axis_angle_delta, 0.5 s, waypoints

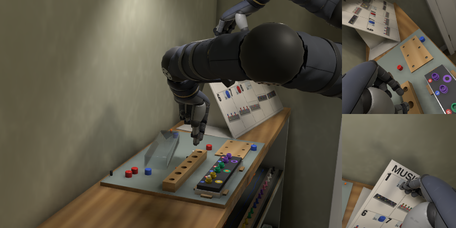R 549 46 259, 0 0 -100, 100 0 0, 96, tips 15 -12 123, 21 106 124, 4 106 125, -13 107 122, -28 104 102. L 435 320 81, 2 -4 -100, -40 92 -4, 4, tips 15 -33 124, 16 -61 125, 6 -43 74, -10 -40 66, -22 -39 59. Camera -273 1199 446, 65 -71 -27, -74 -68 3

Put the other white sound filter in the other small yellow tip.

right position: 0.1 0.0 0.0; rotation: 0.17 0.94 -0.31 0.1
left position: 4.9 -4.5 -0.6; rotation: -0.05 -0.04 -1.00 11.2; gripper: 0.5; thumb: 0.0 0.0 0.0; index: 0.0 0.0 0.0; middle: 0.0 0.0 0.0; ring: 0.0 0.0 0.0; little: 0.0 0.0 0.0
